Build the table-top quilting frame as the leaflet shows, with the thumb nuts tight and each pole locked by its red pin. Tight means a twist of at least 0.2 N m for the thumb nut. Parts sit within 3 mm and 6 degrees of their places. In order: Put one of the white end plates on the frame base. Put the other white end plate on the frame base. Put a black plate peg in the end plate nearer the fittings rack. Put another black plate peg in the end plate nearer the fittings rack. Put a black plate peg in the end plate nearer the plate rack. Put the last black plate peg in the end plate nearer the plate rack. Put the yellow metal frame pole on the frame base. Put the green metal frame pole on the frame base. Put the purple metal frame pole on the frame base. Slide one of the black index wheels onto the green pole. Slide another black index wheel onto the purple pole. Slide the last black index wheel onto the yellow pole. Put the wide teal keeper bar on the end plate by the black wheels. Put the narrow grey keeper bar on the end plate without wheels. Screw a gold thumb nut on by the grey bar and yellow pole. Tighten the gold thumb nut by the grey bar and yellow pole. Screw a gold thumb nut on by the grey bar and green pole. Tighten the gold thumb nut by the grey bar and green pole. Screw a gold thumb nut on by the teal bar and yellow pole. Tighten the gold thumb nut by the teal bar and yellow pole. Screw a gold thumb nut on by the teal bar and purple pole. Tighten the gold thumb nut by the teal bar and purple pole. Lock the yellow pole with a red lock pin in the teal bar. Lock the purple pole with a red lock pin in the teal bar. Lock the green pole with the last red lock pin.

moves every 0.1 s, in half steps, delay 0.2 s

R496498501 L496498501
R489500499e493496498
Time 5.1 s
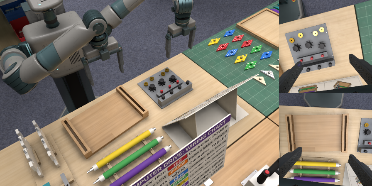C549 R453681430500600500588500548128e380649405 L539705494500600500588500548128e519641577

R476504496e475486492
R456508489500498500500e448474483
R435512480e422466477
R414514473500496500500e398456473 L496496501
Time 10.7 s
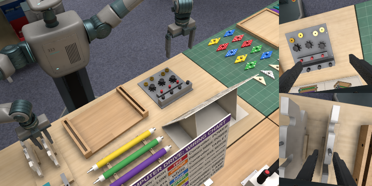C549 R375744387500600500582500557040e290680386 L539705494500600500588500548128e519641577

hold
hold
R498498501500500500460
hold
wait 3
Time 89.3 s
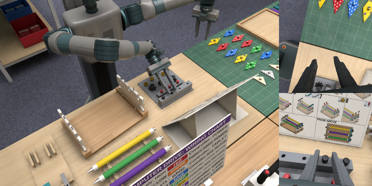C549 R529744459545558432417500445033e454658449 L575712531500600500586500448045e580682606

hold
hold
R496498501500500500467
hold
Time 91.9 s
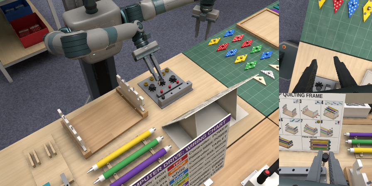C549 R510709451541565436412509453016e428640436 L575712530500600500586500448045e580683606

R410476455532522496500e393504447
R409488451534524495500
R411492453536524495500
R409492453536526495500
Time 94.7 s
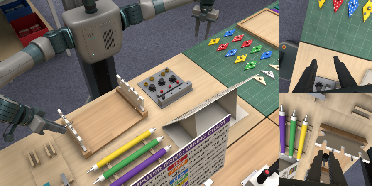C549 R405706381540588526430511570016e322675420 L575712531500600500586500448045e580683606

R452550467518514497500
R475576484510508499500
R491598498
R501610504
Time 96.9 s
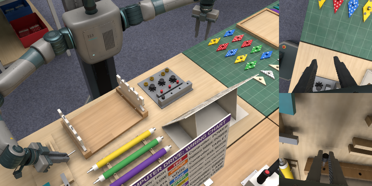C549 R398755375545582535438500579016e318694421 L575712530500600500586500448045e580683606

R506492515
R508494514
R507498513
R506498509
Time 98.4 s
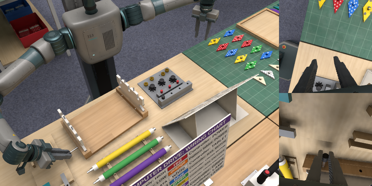C549 R401754379545582535438500579016e317694422 L575712530500600500586500448045e580683606

hold
hold
hold
hold
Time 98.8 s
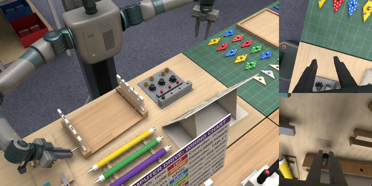C549 R402754380545582535438500579016e317694422 L575712530500600500586500448045e580683606

hold
R503496503
R506496507
R508496508
R509496510
R511498510
R511498510
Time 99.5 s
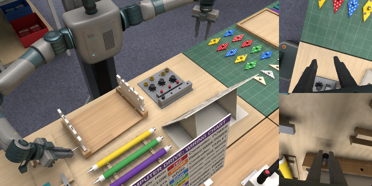C549 R403754380545582535438500578016e317694422 L575712530500600500586500448045e580683606

hold
hold
hold
hold
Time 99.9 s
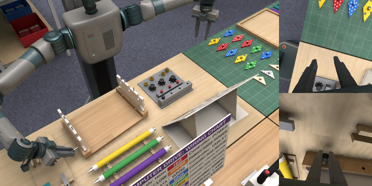C549 R404754381545582535438500579016e317694421 L575712530500600500586500448045e580683606

hold
R503498505
R508498508
R511498512
R511496512
R511496512
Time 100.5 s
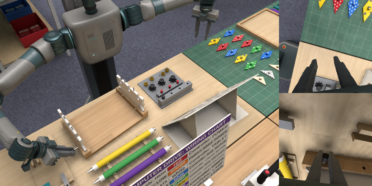C549 R405754382545582535438500579016e318694421 L575712530500600500586500448045e580683606

R511498512
R511498510
R508498508
R508498506
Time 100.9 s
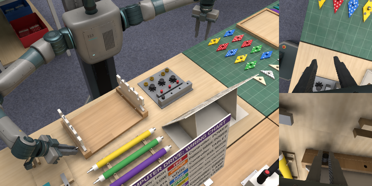C549 R407754384545582535438500579016e318694421 L575712530500600500586500448045e580683606

R506498507
hold
hold
R501498504
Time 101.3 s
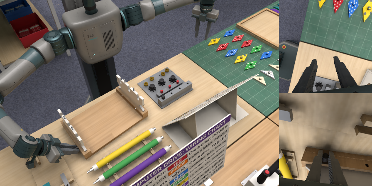C549 R408754385545582536438500578016e318694421 L575712530500600500586500448045e580683606

hold
hold
R501498504500500500516
hold
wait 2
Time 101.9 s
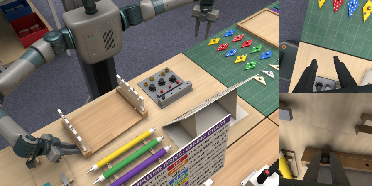C549 R408754385545582535438500579032e318694421 L575712530500600500586500448045e580683606

hold
hold
R496486499
R490472494
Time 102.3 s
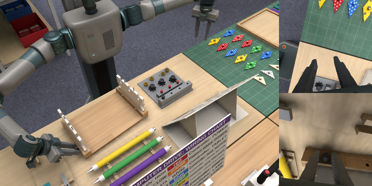C549 R409754385545582535438500579032e318694421 L575712530500600500586500448045e580683606

R480452489e500478500
R473434484
R476412486
R480398489
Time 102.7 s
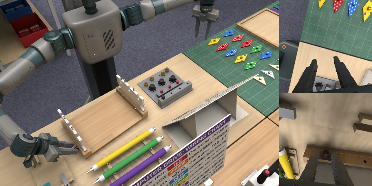C549 R407749384545582535438500579032e318693421 L575712530500600500586500448045e580683606

R490386494
R497384497
R500382500
R501382504
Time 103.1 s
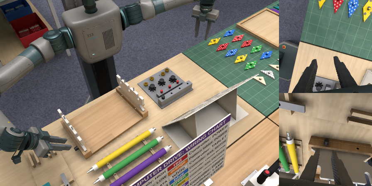C549 R404732381545582535438500579032e318687422 L575712530500600500586500448045e580682606

R502388508498498501500
R509402512494496502500
R527430526486490502500e517462495
R549460539478484504500
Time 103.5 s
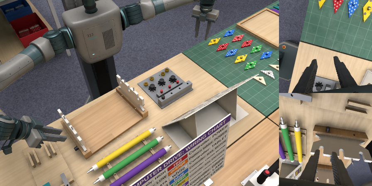C549 R404713382545582535438501578032e320681421 L575712530500600500586500448045e580682606

R563482550470480506500
R568492555466476505500
R571496558464476505500
R571498558464474505500
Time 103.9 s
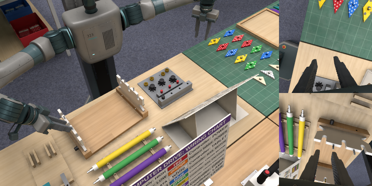C549 R412707388540587528431509572032e322675420 L575712530500600500586500448045e580683606

R573498558464474505500
R573498558466476505500
R573498558466476505500e546468486
R572496556466476505500
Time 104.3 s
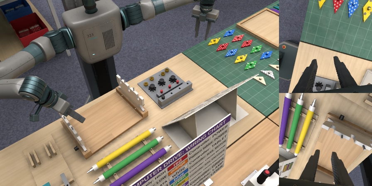C549 R424707397534593514421520558032e326672419 L575712530500600500586500448045e580683606

R572496556464474505500
R574496555464474505500
R572498556464474505500
R572500556464476505500
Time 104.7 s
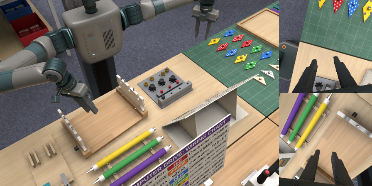C549 R437706406530595499413527542032e334666416 L575712531500600500586500448045e580683606

R572498556464476505500
R575496557464476505500e587456492
R575494557466474505500
R575492559466474505500
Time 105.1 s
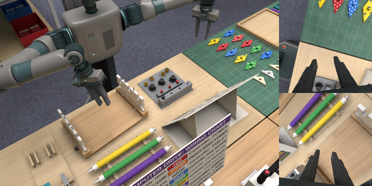C549 R449706415528595483408531523032e347660414 L575712531500600500586500448045e580683606

R575490557464474505500
R576492555464476505500
R578492554464476505500e613452514
R580494554464476505500
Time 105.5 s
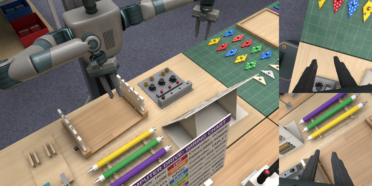C549 R462705425528591468405530502032e363652414 L575712531500600500586500448045e580683606

R584500553464474505500
R589506549466474505500
R595510548466476505500e629476535
R599512547466476505500
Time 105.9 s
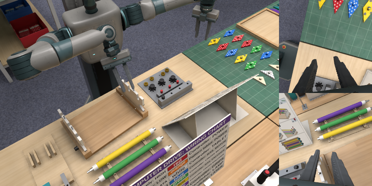C549 R476705433530584454405525483032e382645417 L575712531500600500586500448045e580683606

R603514546466476503500
R603516546466476503500
R603518548466476505500e626496556
R599520547468478504500
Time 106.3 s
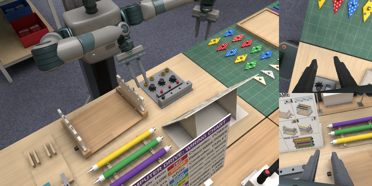C549 R493707441535575443408518466032e404641423 L575712531500600500586500448045e580683606

R587534541470480504500
R568552532476482502500
R547576521482486501500e577542526
R528592511486488502500
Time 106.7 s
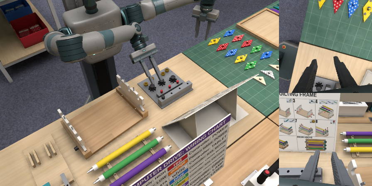C549 R510712448540565435412507453032e424641433 L575712531500600500586500448045e580683606

R517596508490492501500
R512592507492492500500
R510580508494494500500e543554507
R508568508494496500500
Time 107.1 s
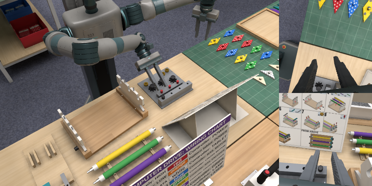C549 R515727450544560433415502447032e436649436 L575712530500600500586500448045e580683606

R503552505
R501542504498498501500
R500536500
R498534501
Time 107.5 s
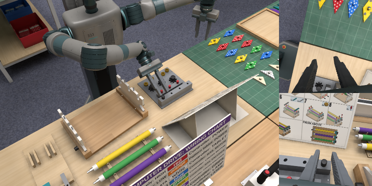C549 R517738451545557432417501445032e442657438 L575712531500600500586500448045e580682606

R499532502
R499528502
R499518502
hold
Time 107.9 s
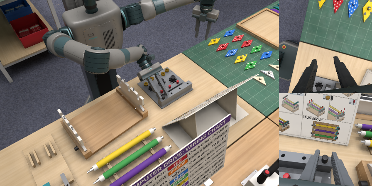C549 R517744451546558432417500444032e444662437 L575712531500600500586500448045e580682606

hold
hold
R498502501500500500468
hold
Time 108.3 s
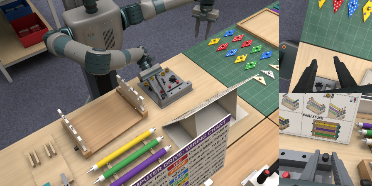C549 R517746451546557432417500444032e445663437 L575712531500600500586500448045e580682606

hold
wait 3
R498488499e496488501
R499474498
R499454498
